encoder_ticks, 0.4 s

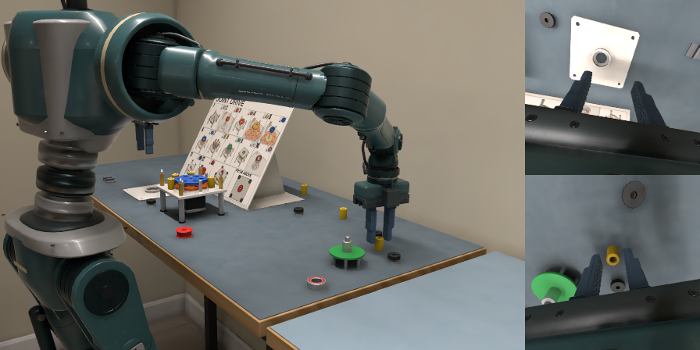R joints 80 56 -105 79 -91 67 -46, 497 -381 33, 0 0 -100, 94 -35 0, 30. L joints 70 77 -78 113 83 -84 26, 386 370 132, 0 0 -100, 17 98 0, 56. Torso joints 484. Base. Camera -480 -1050 455, 67 71 -24, 73 -69 0
2958,2681,858,2942,1010,2806,1527,30,2840,2930,1157,3338,2987,1089,2342,56,484,0,0,2048

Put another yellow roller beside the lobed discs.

2958,2679,859,2939,1011,2806,1526,23,2841,2930,1157,3338,2987,1089,2342,56,484,0,0,2048
